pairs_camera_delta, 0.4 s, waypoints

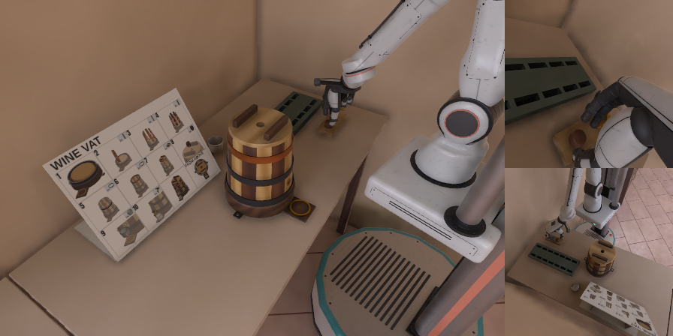R 290 -192 1240, 0 73 68, 2 -68 73, 48, tips 21 32 177, 33 101 178, 9 101 178, -14 57 94, -30 56 84. Camera 1533, 0 -73 -68

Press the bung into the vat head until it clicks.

position x=+0 y=+16 z=+14 rotation rx=+0.3 ry=+0.1 rz=+0.1 grip=-5 thumb thumb_x=+0 thumb_y=+1 thumb_z=-1 index index_x=+0 index_y=-2 index_z=+0 middle middle_x=+0 middle_y=-1 middle_z=+0 ring ring_x=+0 ring_y=+0 ring_z=+0 little little_x=+0 little_y=+0 little_z=+0
